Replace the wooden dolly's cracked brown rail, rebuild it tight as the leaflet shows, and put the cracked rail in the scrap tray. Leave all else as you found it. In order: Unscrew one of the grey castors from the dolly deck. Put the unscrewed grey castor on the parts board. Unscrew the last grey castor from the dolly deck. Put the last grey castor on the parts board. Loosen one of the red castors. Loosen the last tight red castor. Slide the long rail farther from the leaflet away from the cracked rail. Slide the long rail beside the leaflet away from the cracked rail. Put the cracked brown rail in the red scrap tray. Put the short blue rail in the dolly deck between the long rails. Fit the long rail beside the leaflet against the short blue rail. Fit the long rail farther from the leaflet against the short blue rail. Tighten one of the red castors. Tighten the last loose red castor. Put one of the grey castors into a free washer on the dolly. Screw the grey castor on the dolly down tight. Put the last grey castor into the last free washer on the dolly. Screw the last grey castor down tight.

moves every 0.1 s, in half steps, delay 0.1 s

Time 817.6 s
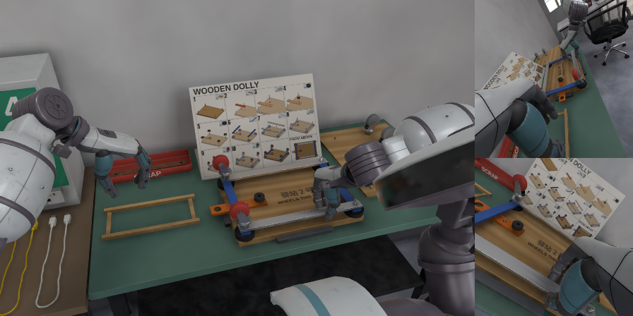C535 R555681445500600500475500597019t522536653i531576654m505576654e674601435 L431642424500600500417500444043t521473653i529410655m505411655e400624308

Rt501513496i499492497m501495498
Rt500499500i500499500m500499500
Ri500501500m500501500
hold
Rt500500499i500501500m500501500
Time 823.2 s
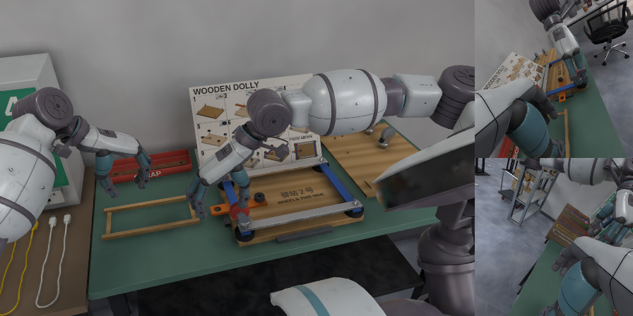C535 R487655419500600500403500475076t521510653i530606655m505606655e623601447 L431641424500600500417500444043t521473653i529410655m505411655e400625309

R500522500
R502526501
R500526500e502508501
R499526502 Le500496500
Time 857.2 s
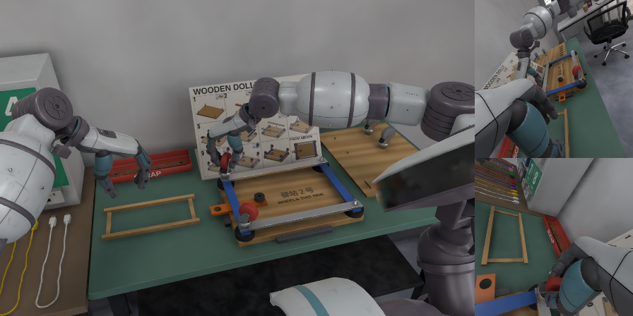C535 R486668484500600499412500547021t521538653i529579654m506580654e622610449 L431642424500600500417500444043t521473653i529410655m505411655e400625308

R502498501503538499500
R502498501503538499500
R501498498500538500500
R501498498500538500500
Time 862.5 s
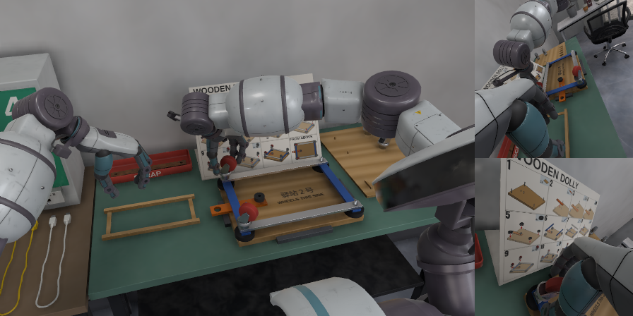C535 R486668483500600500564500577060t521518653i530598654m506599654e580601440 L431642424500600500417500444043t521473653i529410655m505411655e400625308

R500468500
R500460500
R501462498e500474494
R500462500
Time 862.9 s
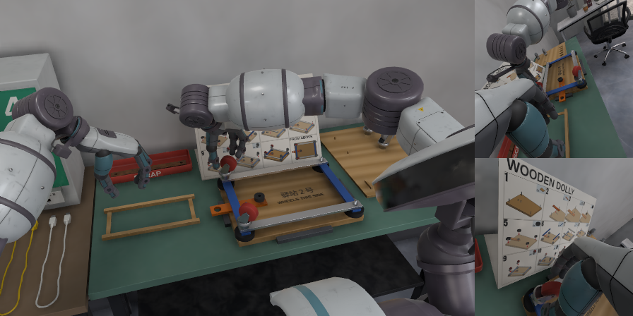C535 R486662483500600500564500576060t521518653i530598654m506599654e581598439 L431642424500600500417500444043t521473653i529410655m505411655e399625308

R500464500
R500476500
hold
hold
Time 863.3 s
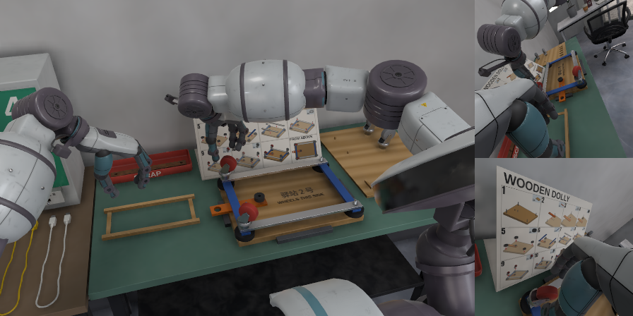C535 R486656482500600500564500577060t521518653i530598654m506599654e581594438 L431642424500600500417500444043t521473653i529410655m505411655e399625309

hold
R525480506500486500500t500504500i500497500m500497500
R551462512500472500500t500505500i500495500m500495500
R576460519500468500500
R584478520500470500500i500498500m500499500e611478520
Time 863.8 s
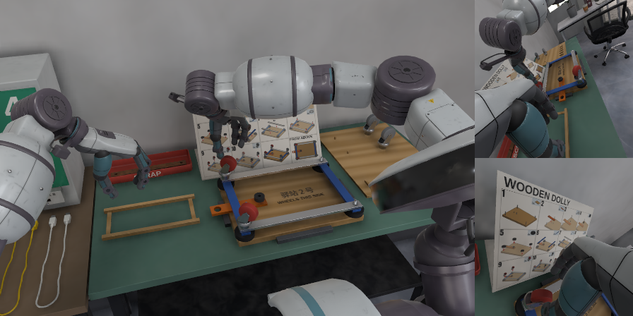C535 R490653484500600501557499582055t521520653i530596654m506596654e588591440 L430642424501600500417501444043t521473653i529410655m505411655e399625309

R585492522498472499500t501509499i500495499m500498499
R585496524497474501500t500499500i499500500m499500500e613490512
R587498525497474501500t500504500i500496500m500498500
R591496524500474500500t500496501i500502501m500500501
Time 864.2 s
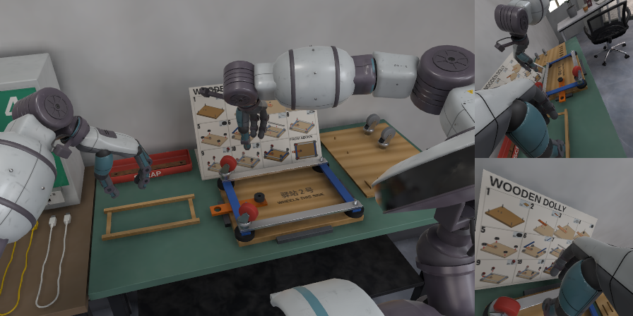C535 R508650488500600500539500592046t522526653i530591654m506594654e611588443 L431642424500600500417501444043t521473653i529410655m505411655e399626309

R589494524500476500500e607500500
R585496522500476500500
R584496526500478500500t500499500
R584502526498478499500e602512488
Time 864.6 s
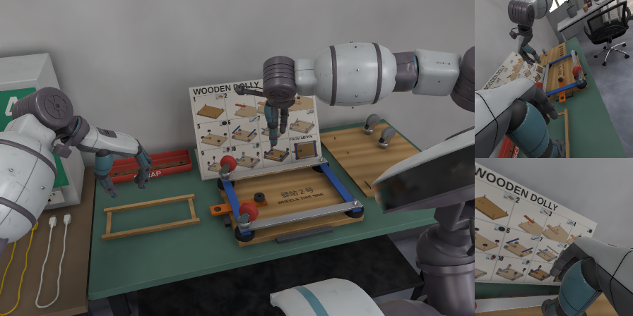C535 R526648493500600501522499598050t522523653i530593655m506594655e633588443 L431641424500600500417501444043t521473653i529410655m505411655e399625309

R583500530497480501500
R581500529499480502500e589512482
R581500529500480500500
R580498531500482500500
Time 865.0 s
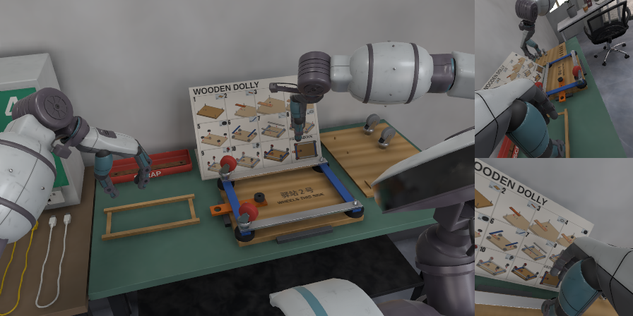C535 R545649499500600500505500600050t522523653i530593655m506594655e657592439 L431642424500600500417501444043t521473653i529410655m505411655e399626309

R580498531500484500500e579516476
R580500533499484502500
R580498533499484502500
R581500536498486499500e563516473
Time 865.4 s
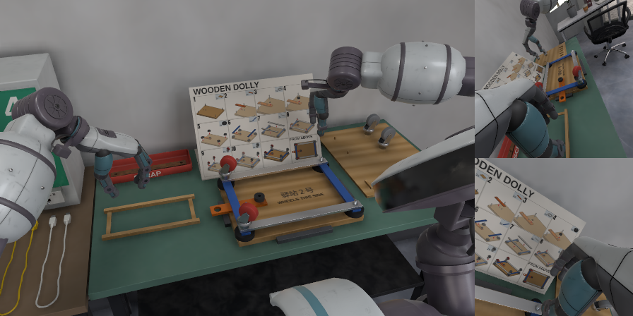C535 R561648505500600500493500600050t522523653i530593655m506594655e673596434 L431642424500600500417501444043t521473653i529410655m505411655e399625309

R580500540500488500500
R580500540500490500500
R579500543500490500500e549518476
R576500547500490500500
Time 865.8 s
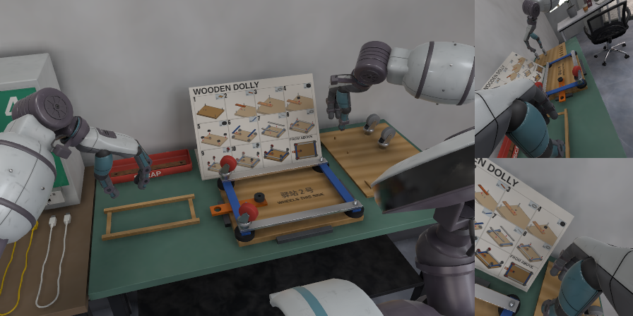C535 R575649512500600500485500599050t522523653i530593655m506594655e682599430 L431642424500600500417501444043t521473653i529410655m505411655e399625309

R574500552500492500500e533510481
R570502557500492500500
R566502563500494500500
R562506563500494500500
